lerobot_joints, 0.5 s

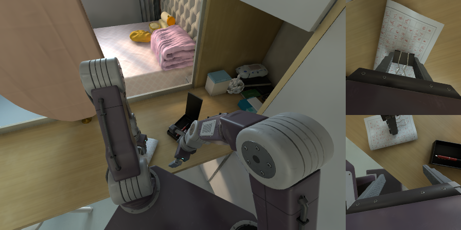R joints -50 27 121 37 20 99, 270 145 122, 1 33 -94, 99 13 5, 110. L joints 42 36 142 -1 3 -27, 238 349 25, 0 0 -100, -24 97 0, 55. Torso joints 618. Camera 9 36 763, 56 27 -78, 43 -90 0
{"right_j1.pos": -49.7, "right_j2.pos": 26.8, "right_j3.pos": 121.2, "right_j4.pos": 36.6, "right_j5.pos": 20.4, "right_j6.pos": 98.6, "right_grip.pos": 100, "left_j1.pos": 41.9, "left_j2.pos": 36.0, "left_j3.pos": 141.5, "left_j4.pos": -1.1, "left_j5.pos": 2.6, "left_j6.pos": -26.8, "left_grip.pos": 50, "t1.pos": 617.8}

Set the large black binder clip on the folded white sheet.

{"right_j1.pos": -49.7, "right_j2.pos": 26.8, "right_j3.pos": 121.3, "right_j4.pos": 36.7, "right_j5.pos": 20.5, "right_j6.pos": 98.3, "right_grip.pos": 100, "left_j1.pos": 41.9, "left_j2.pos": 37.4, "left_j3.pos": 141.4, "left_j4.pos": -1.3, "left_j5.pos": 1.0, "left_j6.pos": -26.6, "left_grip.pos": 43, "t1.pos": 617.8}
